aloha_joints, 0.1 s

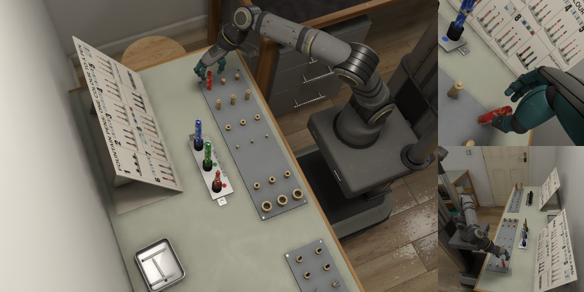R joints -7 24 -63 94 58 60 -73, 455 -262 953, 0 0 -100, 100 -1 0, 35, tips 13 15 105, 18 64 106, 3 63 105. Torso joints 433. Base. Camera 776 476 2148, -19 -39 -90, -92 38 3
[-0.131, 0.415, -1.106, 1.644, 1.016, 1.054, -1.278, 0.44, 0.013, 0.015, 0.105, 0.018, 0.064, 0.106, 0.003, 0.063, 0.105, 0.433, 0.000, 0.000, 0.000]

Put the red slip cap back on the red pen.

[-0.077, 0.461, -1.064, 1.696, 1.097, 1.012, -1.376, 0.44, 0.013, 0.015, 0.105, 0.018, 0.064, 0.106, 0.003, 0.063, 0.105, 0.433, 0.000, 0.000, 0.000]
